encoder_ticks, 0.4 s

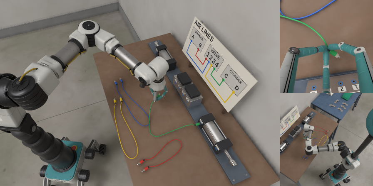R joints 92 16 100 112 98 81 63, 273 -687 71, 7 -2 -100, 98 -21 8, 2, tips 0 -4 199, 9 5 199, -7 3 199. Torso joints 397. Base. Camera -313 -689 968, 56 10 -82, 11 -99 -4
3092,2232,3191,3317,3159,2974,2770,2,0,-4,199,9,5,199,-7,3,199,397,0,0,2048

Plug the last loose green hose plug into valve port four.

3097,2331,3202,3223,3192,2904,3192,0,0,2,197,0,1,196,0,0,196,397,0,0,2048
